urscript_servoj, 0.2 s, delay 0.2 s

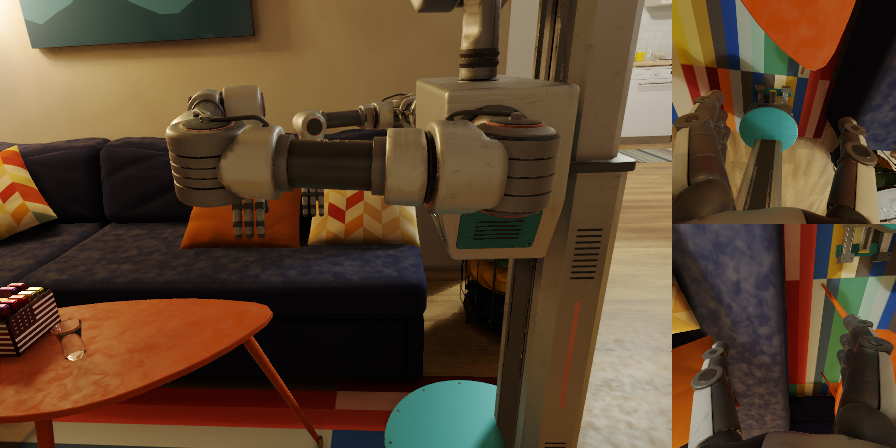R joints 9 84 -11 113 -96 90 114, 395 -467 700, 0 0 -100, 0 100 0, 126, tips 0 -75 145, 23 74 147, 0 74 147, -23 74 147. L joints 93 3 -84 81 -88 96 -12, 477 -78 797, 0 0 -100, 0 -100 0, 126, tips 0 76 145, 23 -74 147, 0 -74 147, -23 -74 147. Torso joints 455. Base. Camera 247 804 1109, 7 -93 -35, -100 -5 -5
servoj([0.1586, 1.4738, -0.1975, 1.9701, -1.6740, 1.5726, 1.9865]) # right
rq_move(0) # right
set_thumb([0.000, -0.075, 0.145]) # right
set_index([0.023, 0.074, 0.147]) # right
set_middle([0.000, 0.074, 0.147]) # right
set_ring([-0.023, 0.074, 0.147]) # right
servoj([1.6152, 0.0552, -1.4687, 1.4162, -1.5436, 1.6813, -0.2062]) # left
rq_move(0) # left
set_thumb([0.000, 0.076, 0.145]) # left
set_index([0.023, -0.074, 0.147]) # left
set_middle([0.000, -0.074, 0.147]) # left
set_ring([-0.023, -0.074, 0.147]) # left
set_torso([0.455])
set_base([0.000, 0.000, 0.0000])

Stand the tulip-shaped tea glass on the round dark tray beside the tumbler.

servoj([0.1667, 1.4651, -0.1994, 1.9691, -1.6794, 1.5832, 1.9870]) # right
servoj([1.6140, 0.0570, -1.4685, 1.4154, -1.5434, 1.6804, -0.2086]) # left
set_base([0.018, -0.001, 0.1580])
